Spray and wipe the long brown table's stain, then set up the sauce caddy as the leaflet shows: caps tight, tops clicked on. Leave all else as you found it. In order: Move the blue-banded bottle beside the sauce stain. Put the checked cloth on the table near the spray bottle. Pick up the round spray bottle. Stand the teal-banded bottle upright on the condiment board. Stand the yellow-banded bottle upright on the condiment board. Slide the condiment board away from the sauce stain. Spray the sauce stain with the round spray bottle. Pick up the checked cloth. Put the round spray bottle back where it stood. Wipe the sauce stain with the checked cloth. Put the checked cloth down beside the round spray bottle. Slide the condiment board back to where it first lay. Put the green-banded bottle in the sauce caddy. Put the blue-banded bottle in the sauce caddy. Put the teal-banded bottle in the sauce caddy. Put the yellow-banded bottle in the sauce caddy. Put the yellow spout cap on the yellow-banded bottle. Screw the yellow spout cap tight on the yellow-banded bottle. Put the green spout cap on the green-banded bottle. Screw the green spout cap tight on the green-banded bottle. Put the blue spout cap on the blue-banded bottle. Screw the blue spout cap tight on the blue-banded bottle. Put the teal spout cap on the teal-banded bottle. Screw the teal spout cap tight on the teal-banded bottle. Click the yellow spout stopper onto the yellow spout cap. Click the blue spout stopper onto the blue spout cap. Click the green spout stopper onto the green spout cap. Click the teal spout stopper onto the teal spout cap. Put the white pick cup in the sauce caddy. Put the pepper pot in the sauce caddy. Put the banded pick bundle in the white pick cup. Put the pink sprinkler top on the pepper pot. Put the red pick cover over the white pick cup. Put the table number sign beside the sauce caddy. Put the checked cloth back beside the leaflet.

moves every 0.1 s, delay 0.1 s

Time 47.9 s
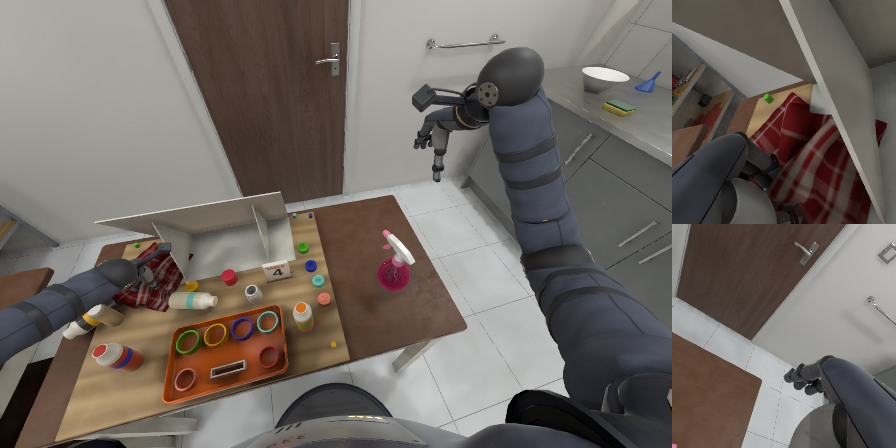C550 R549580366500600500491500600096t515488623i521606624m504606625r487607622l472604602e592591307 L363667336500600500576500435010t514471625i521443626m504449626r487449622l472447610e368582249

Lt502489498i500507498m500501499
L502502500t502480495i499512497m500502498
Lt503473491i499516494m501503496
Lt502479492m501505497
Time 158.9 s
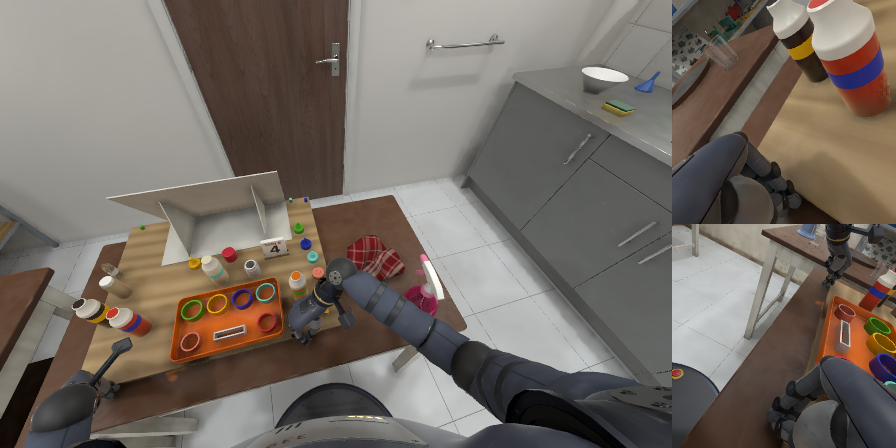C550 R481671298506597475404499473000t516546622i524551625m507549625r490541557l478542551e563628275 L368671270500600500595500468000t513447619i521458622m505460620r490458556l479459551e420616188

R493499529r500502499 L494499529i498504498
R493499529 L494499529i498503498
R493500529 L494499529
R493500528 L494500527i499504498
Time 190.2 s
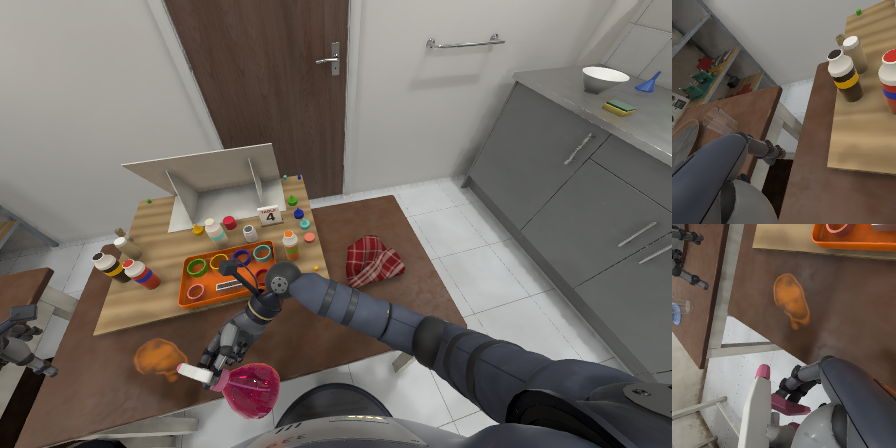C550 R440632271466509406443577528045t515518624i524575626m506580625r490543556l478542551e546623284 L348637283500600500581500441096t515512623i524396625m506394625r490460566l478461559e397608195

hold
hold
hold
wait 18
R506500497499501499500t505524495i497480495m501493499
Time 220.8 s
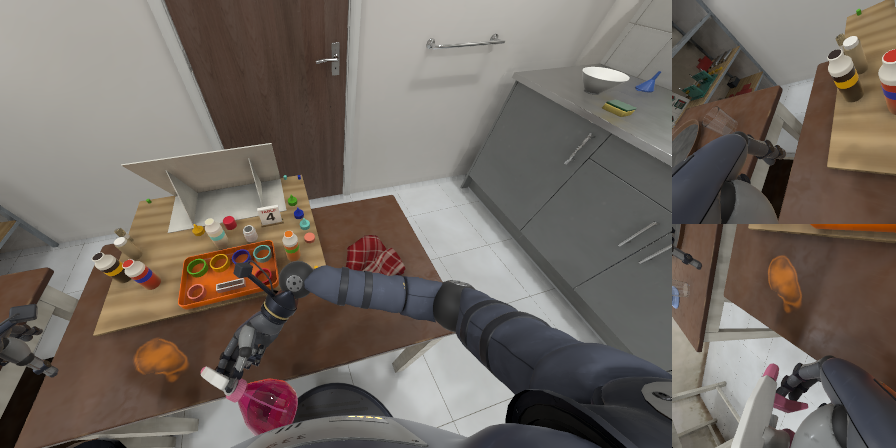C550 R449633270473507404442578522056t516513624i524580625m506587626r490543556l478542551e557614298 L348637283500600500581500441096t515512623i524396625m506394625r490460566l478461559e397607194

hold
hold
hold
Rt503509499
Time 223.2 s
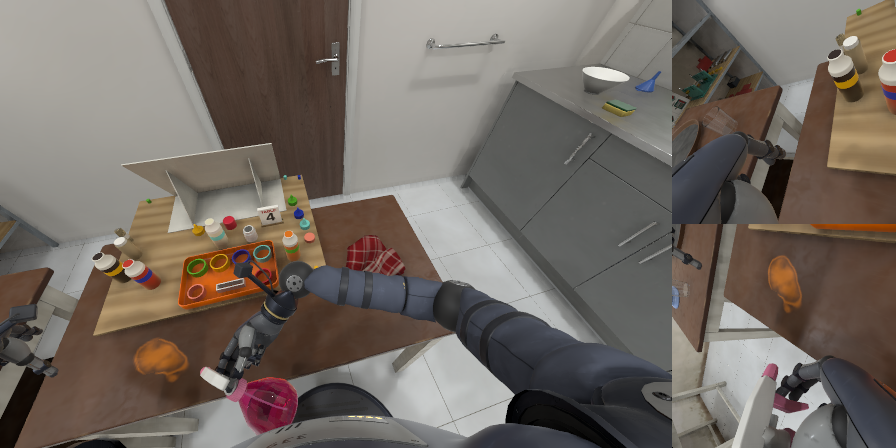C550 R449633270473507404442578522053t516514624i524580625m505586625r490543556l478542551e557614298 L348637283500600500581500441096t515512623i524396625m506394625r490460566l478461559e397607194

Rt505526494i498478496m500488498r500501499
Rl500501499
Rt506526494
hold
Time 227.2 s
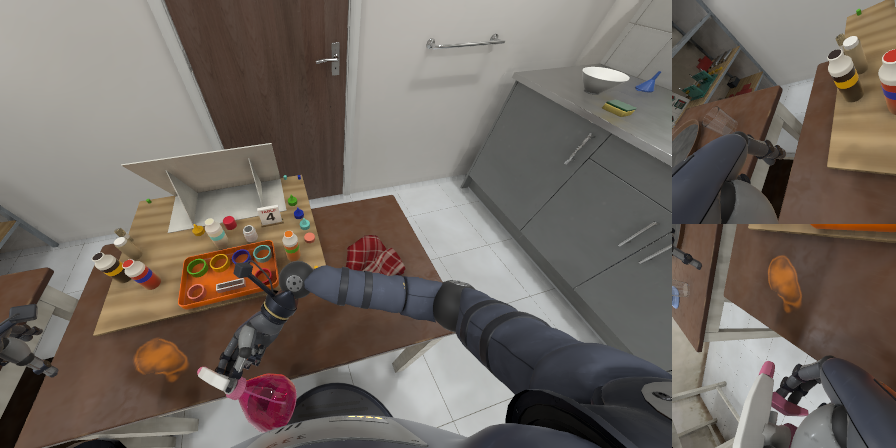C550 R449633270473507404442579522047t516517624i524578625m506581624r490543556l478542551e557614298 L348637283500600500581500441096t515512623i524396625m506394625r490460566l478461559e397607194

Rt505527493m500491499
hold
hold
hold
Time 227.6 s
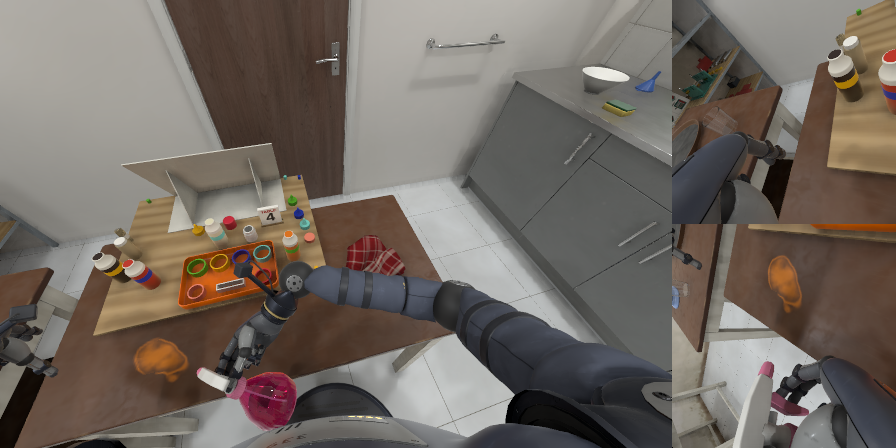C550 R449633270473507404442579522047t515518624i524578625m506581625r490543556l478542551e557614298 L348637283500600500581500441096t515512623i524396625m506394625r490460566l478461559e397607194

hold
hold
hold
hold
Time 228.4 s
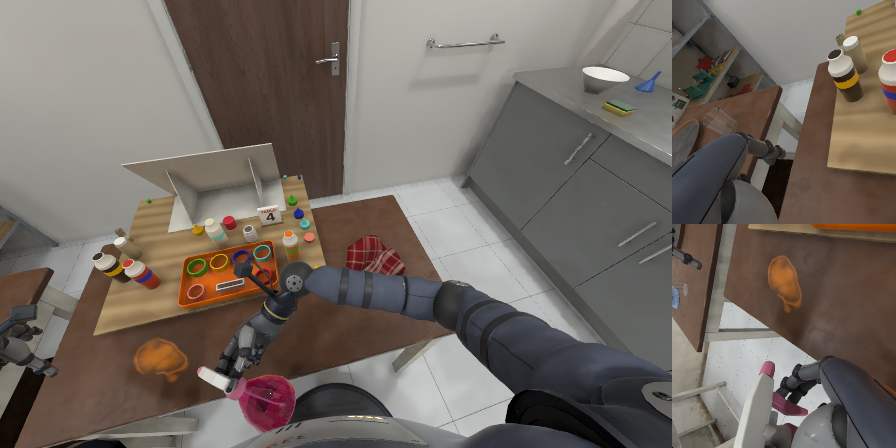C550 R449633270473507404442579522047t515518624i524578625m506581625r490543556l478542551e557614298 L348637283500600500581500441096t515512623i524396625m506394625r490460566l478461559e397607194

hold
hold
hold
hold
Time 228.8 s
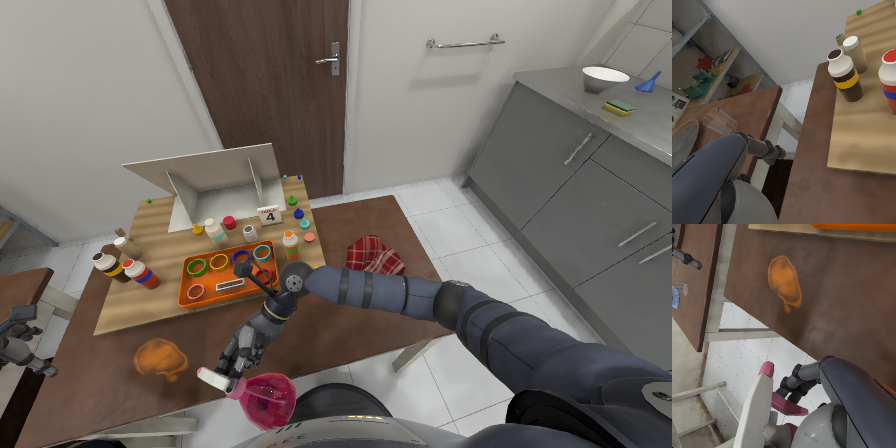C550 R449633270473507404442579522047t515518624i524578625m506581625r490543556l478542551e557614298 L348637283500600500581500441096t515512623i524396625m506394625r490460566l478461559e397607194

hold
hold
hold
hold
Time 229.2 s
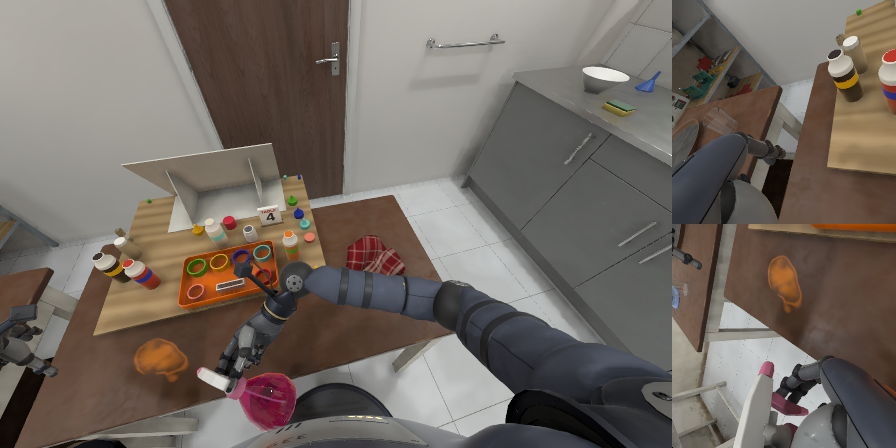C550 R449633270473507404442579522047t515518624i524578625m506581625r490543556l478542551e557614298 L348637283500600500581500441096t515512623i524396625m506394625r490460566l478461559e397607194

hold
hold
hold
hold
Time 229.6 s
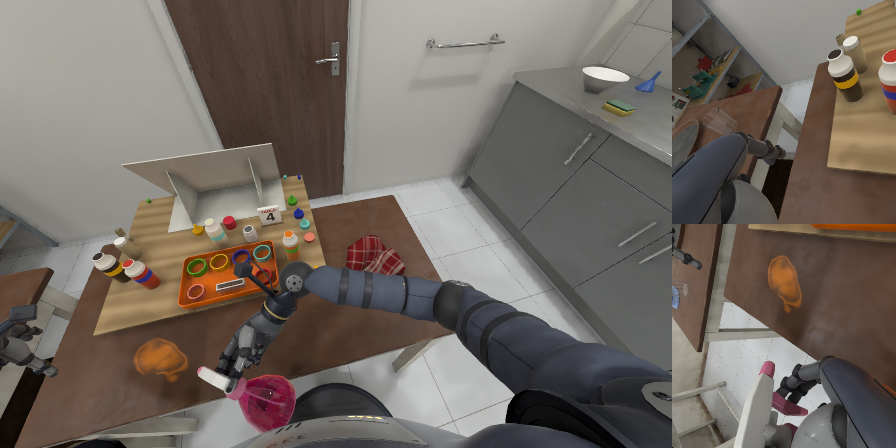C550 R449633270473507404442579522047t515518624i524578625m506581625r490543556l478542551e557614298 L348637283500600500581500441096t515512623i524396625m506394625r490460566l478461559e397607194

hold
hold
hold
hold
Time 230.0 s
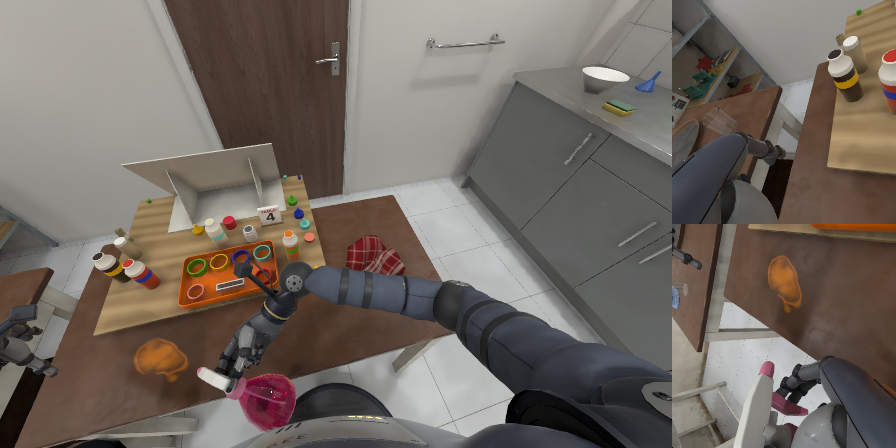C550 R449633270473507404442579522047t515518624i524578625m506581625r490543556l478542551e557614298 L348637283500600500581500441096t515512623i524396625m506394625r490460566l478461559e397607194

hold
hold
hold
hold
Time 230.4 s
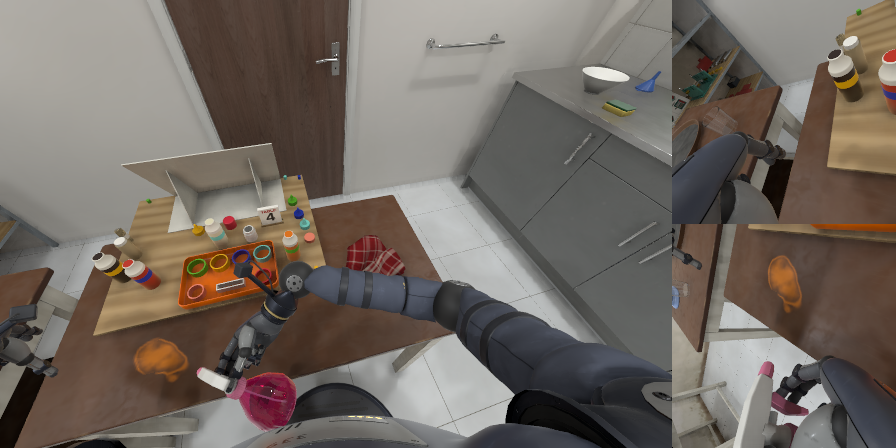C550 R449633270473507404442579522047t515518624i524578625m506581625r490543556l478542551e557614298 L348637283500600500581500441096t515512623i524396625m506394625r490460566l478461559e397607194

hold
hold
hold
hold
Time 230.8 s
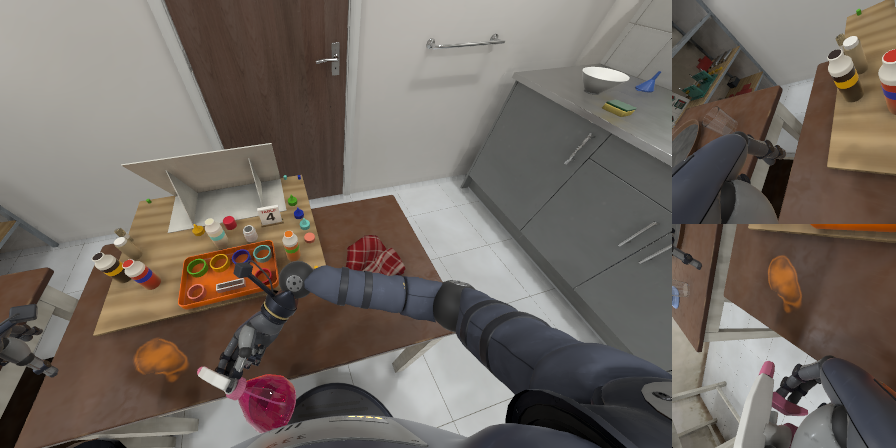C550 R449633270473507404442579522047t515518624i524578625m506581625r490543556l478542551e557614298 L348637283500600500581500441096t515512623i524396625m506394625r490460566l478461559e397607194

hold
hold
hold
hold
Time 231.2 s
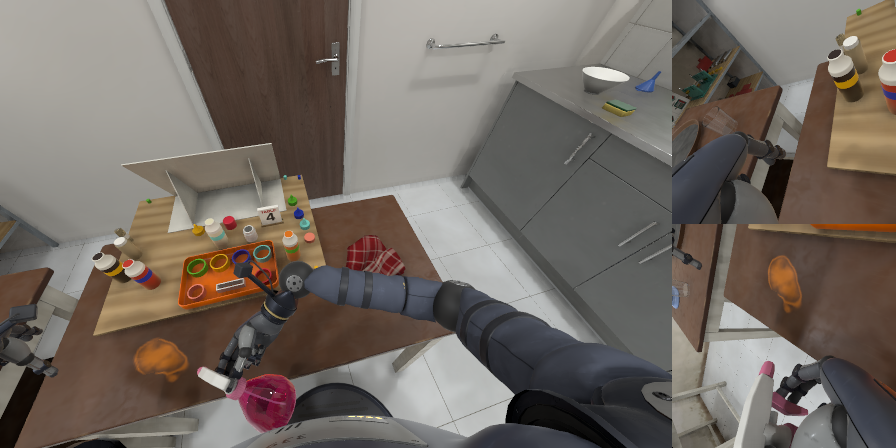C550 R449633270473507404442579522047t515518624i524578625m506581625r490543556l478542551e557614298 L348637283500600500581500441096t515512623i524396625m506394625r490460566l478461559e397607194

hold
hold
hold
hold
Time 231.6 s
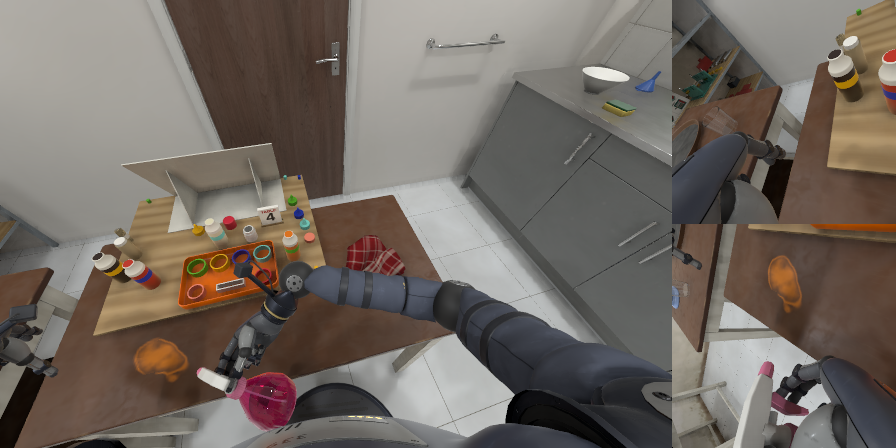C550 R449633270473507404442579522047t515518624i524578625m506581625r490543556l478542551e557614298 L348637283500600500581500441096t515512623i524396625m506394625r490460566l478461559e397607194

hold
hold
Ri497478495
hold
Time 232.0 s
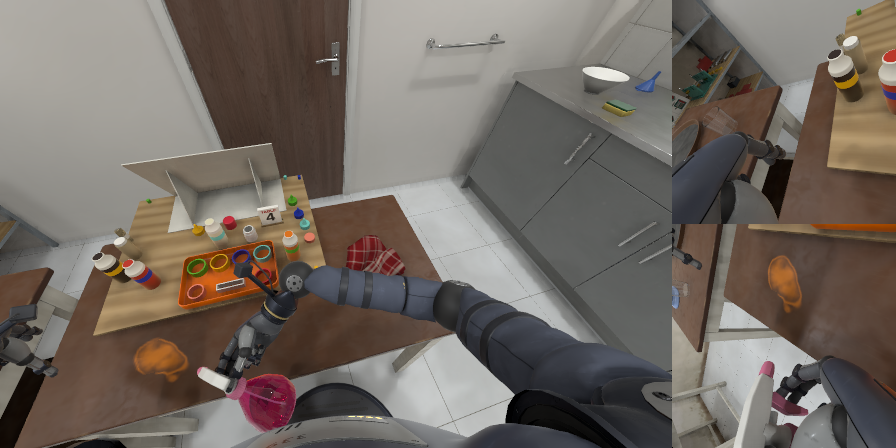C550 R449633270473507404442579522047t515518624i524578625m506581625r490543556l478542551e557614298 L348637283500600500581500441096t515512623i524396625m506394625r490460566l478461559e397607194

hold
hold
hold
hold
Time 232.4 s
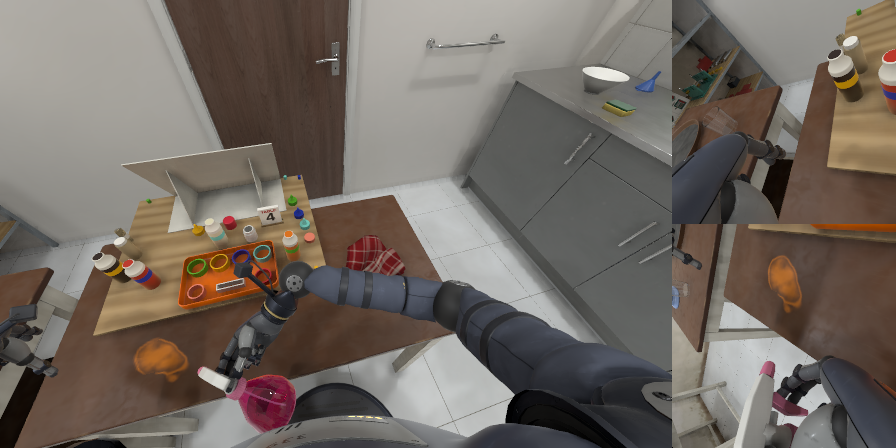C550 R449633270473507404442579522047t515518624i523578625m506581625r490543556l478542551e557614298 L348637283500600500581500441096t515512623i524396625m506394625r490460566l478461559e397607194

hold
hold
hold
hold
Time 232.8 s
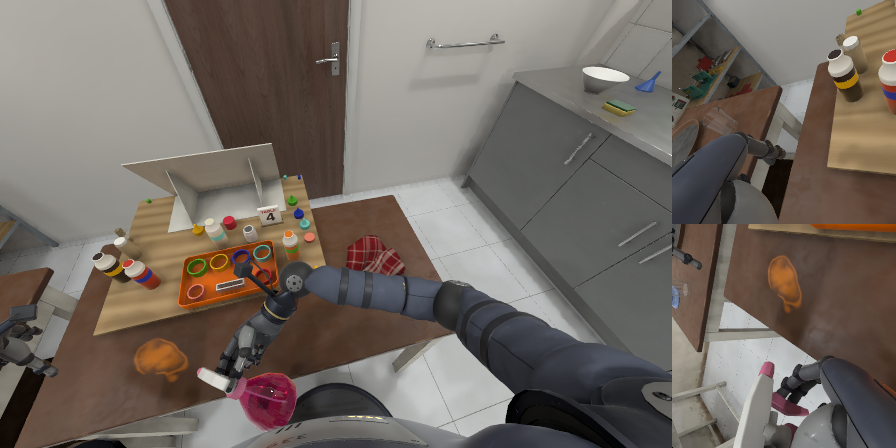C550 R449633270473507404442579522047t515518624i523578625m506581625r490543556l478542551e557614298 L348637283500600500581500441096t515512623i524396625m506394625r490460566l478461559e397607194

hold
hold
hold
hold
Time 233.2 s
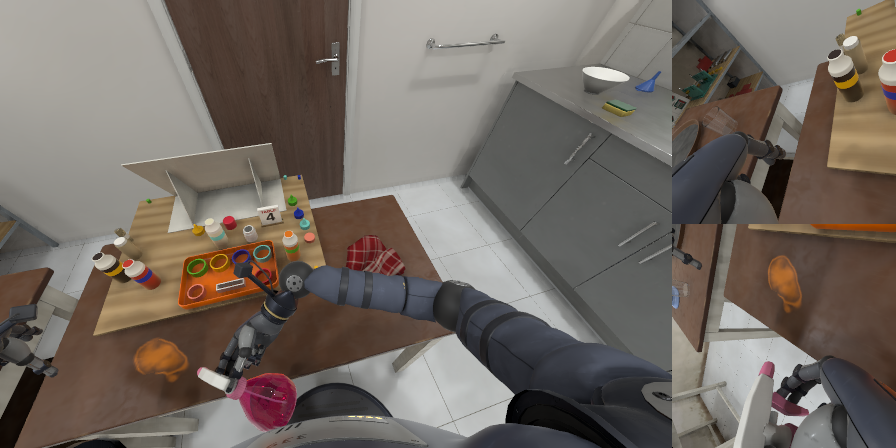C550 R449633270473507404442579522047t515518624i523578625m506581625r490543556l478542551e557614298 L348637283500600500581500441096t515512623i524396625m506394625r490460566l478461559e397607194

hold
hold
hold
hold
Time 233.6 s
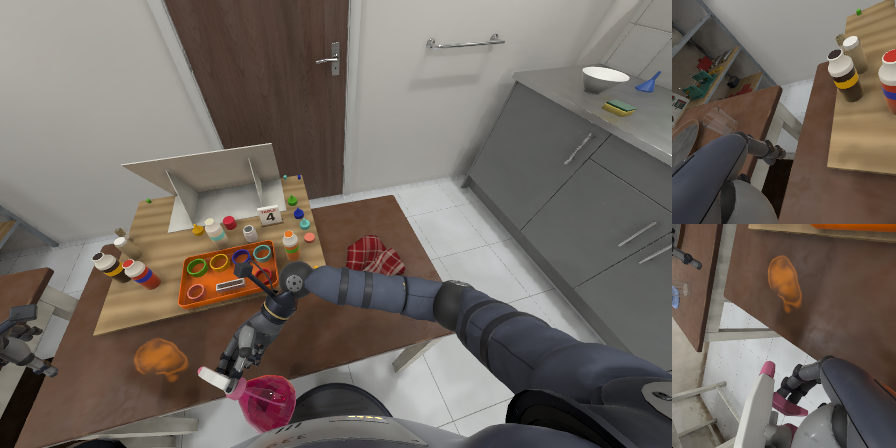C550 R449633270473507404442579522047t515518624i523578625m506581625r490543556l478542551e557614298 L348637283500600500581500441096t515512623i524396625m506394625r490460566l478461559e397607194

hold
hold
hold
hold
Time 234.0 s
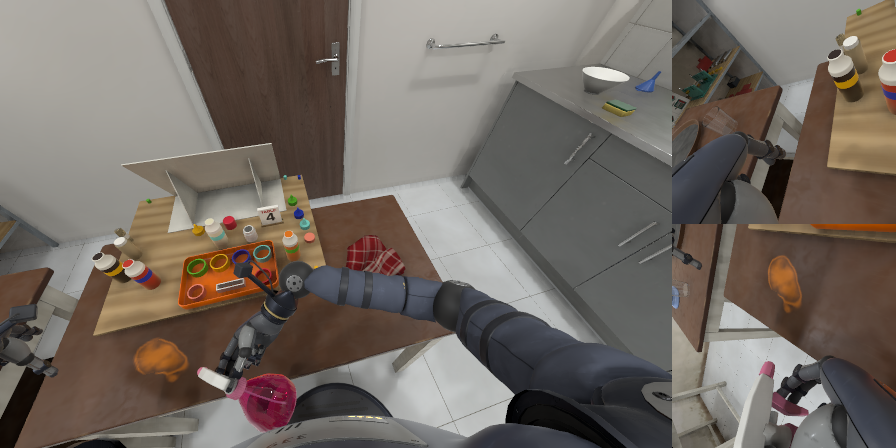C550 R449633270473507404442579522047t515518624i523578625m506581625r490543556l478542551e557614298 L348637283500600500581500441096t515512623i524396625m506394625r490460566l478461559e397607194

hold
hold
hold
hold
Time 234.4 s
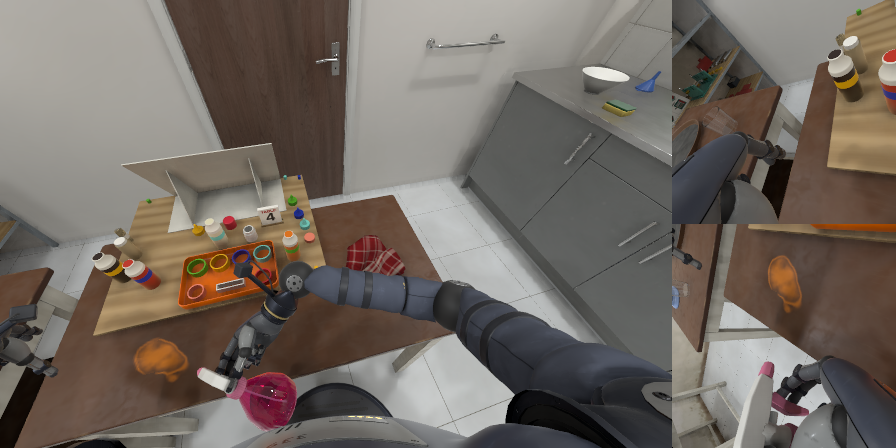C550 R449633270473507404442579522047t515518624i523578625m506581625r490543556l478542551e557614298 L348637283500600500581500441096t515512623i524396625m506394625r490460566l478461559e397607194

hold
hold
hold
hold
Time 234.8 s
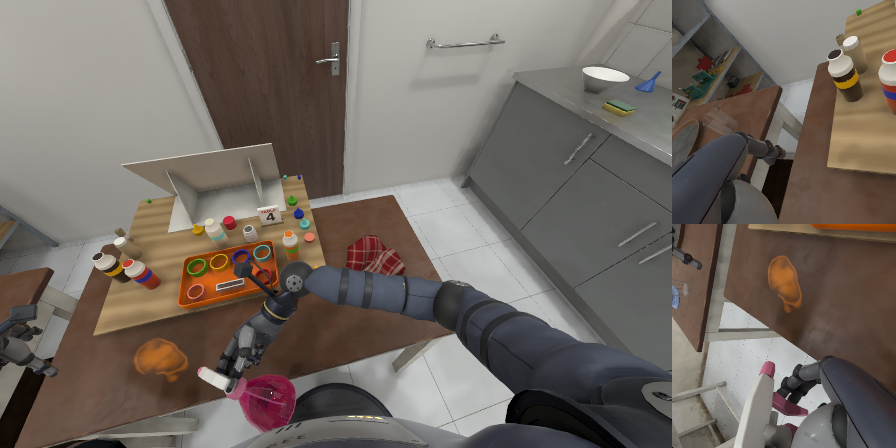C550 R449633270473507404442579522047t515518624i523578625m506581625r490543556l478542551e557614298 L348637283500600500581500441096t515512623i524396625m506394625r490460566l478461559e397607194

hold
hold
hold
hold
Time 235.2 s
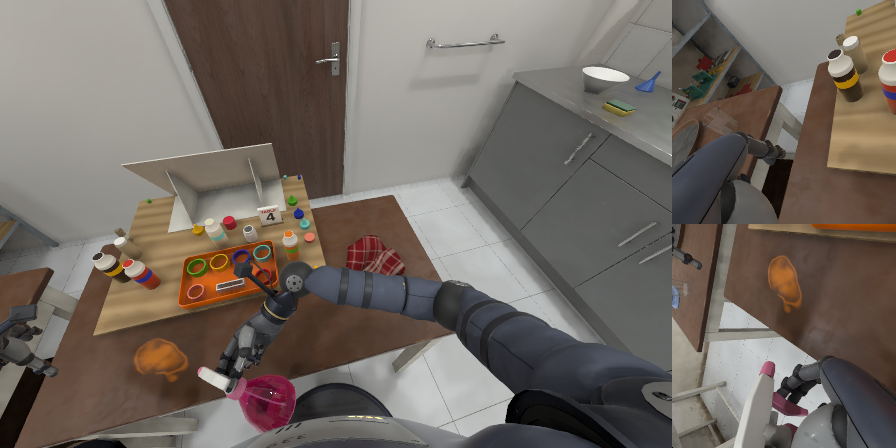C550 R449633270473507404442579522047t515518624i523578625m506581625r490543556l478542551e557614298 L348637283500600500581500441096t515512623i524396625m506394625r490460566l478461559e397607194

hold
hold
hold
hold
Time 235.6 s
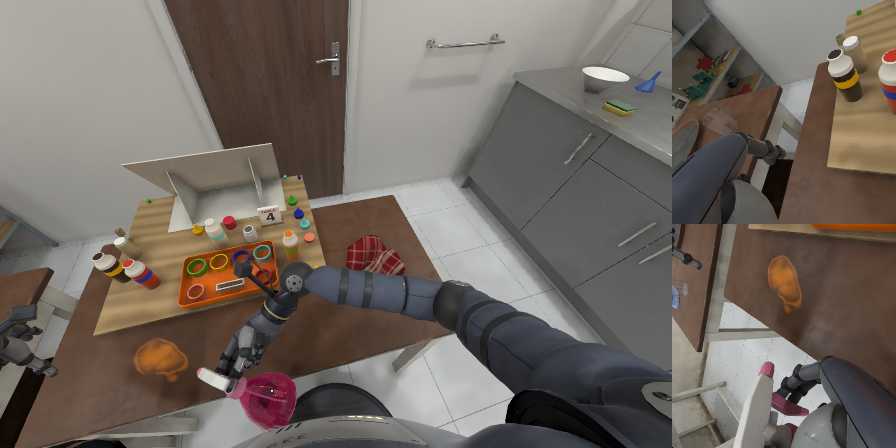C550 R449633270473507404442579522047t515518624i523578625m506581625r490543556l478542551e557614298 L348637283500600500581500441096t515512623i524396625m506394625r490460566l478461559e397607194

hold
hold
hold
hold
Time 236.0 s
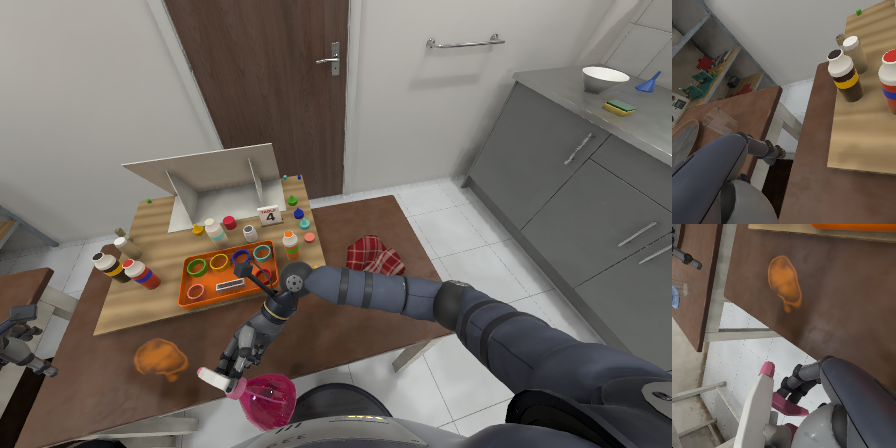C550 R449633270473507404442579522047t515518624i523578625m506581625r490543556l478542551e557614298 L348637283500600500581500441096t515512623i524396625m506394625r490460566l478461559e397607194

hold
hold
hold
hold
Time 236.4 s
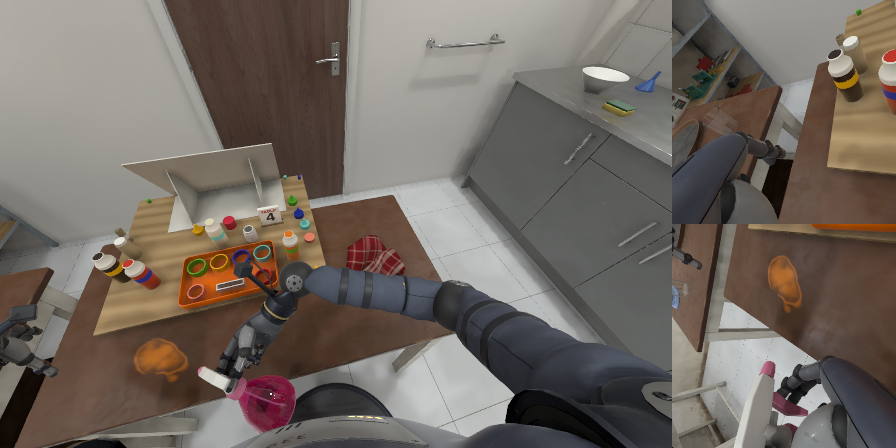C550 R449633270473507404442579522047t515518624i523578625m506581625r490543556l478542551e557614298 L348637283500600500581500441096t515512623i524396625m506394625r490460566l478461559e397607194

hold
hold
hold
hold
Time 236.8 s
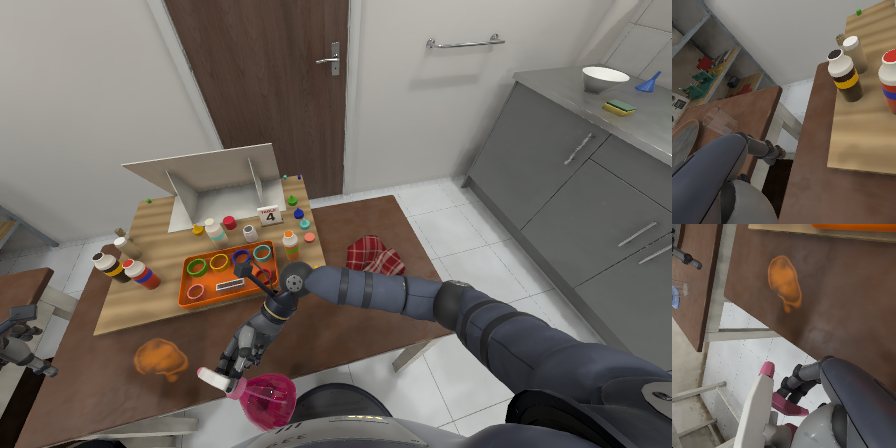C550 R449633270473507404442579522047t515518624i523578625m506581625r490543556l478542551e557614298 L348637283500600500581500441096t515512623i524396625m506394625r490460566l478461559e397607194

hold
hold
hold
hold
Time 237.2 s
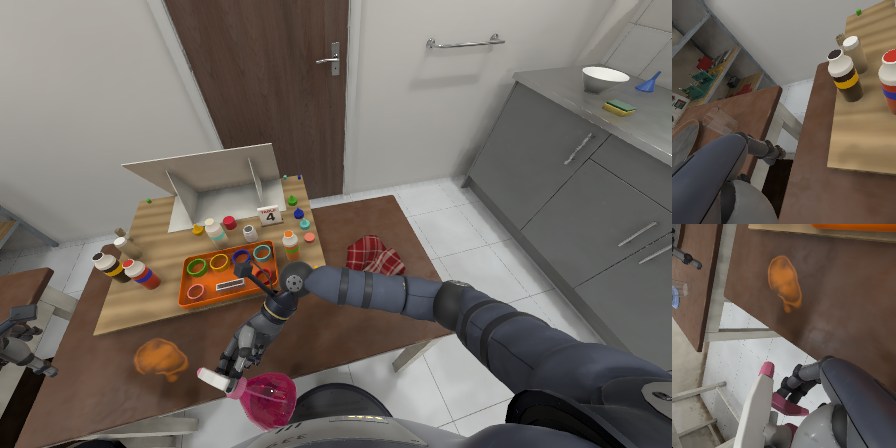C550 R449633270473507404442579522047t515518624i523578625m506581625r490543556l478542551e557614298 L348637283500600500581500441096t515512623i524396625m506394625r490460566l478461559e397607194

Rt504526494 Li499498499r500502507l501501503
Li498498499m499500500r499496532l502503517
Lm498500500r497465552l498485542
Li499497499r495443546l493450544
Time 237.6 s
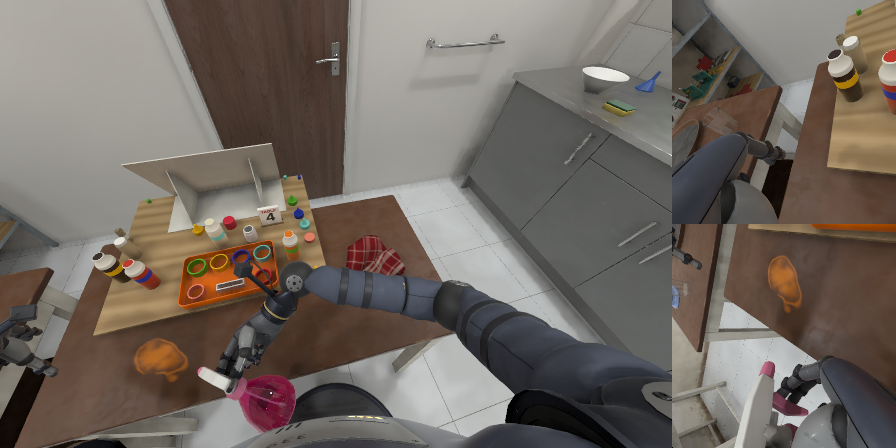C550 R449633270473507404442579522047t514518624i523578625m506581625r490543556l478542551e557614298 L348637283500600500581500441096t515512623i522397625m506394625r492462578l480463565e397607194

Lr498443522l492438524
Lr502466503l494455501
Rt507527494 Lr501484498l500481495
Ll501493497
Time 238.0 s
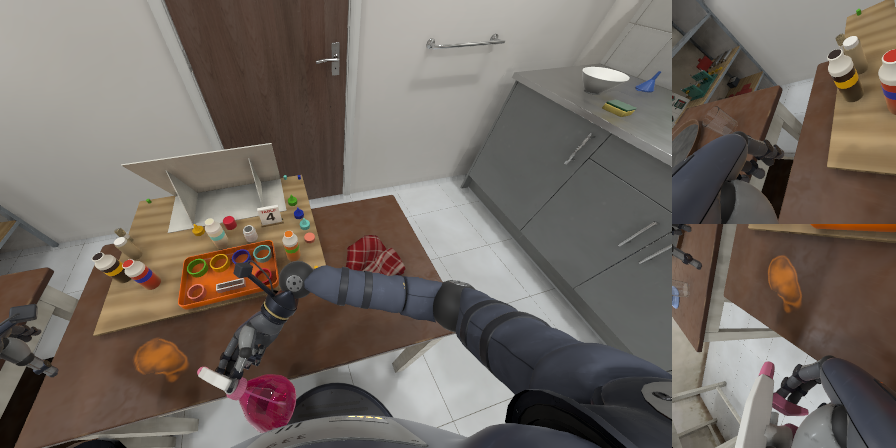C550 R449633270473507404442579522047t514518624i523578625m506581625r490543556l478542551e557614298 L348637283500600500581500441096t515512623i521395624m504394625r487400623l472405607e397607194

Ll501496498
Ll500496498
hold
hold
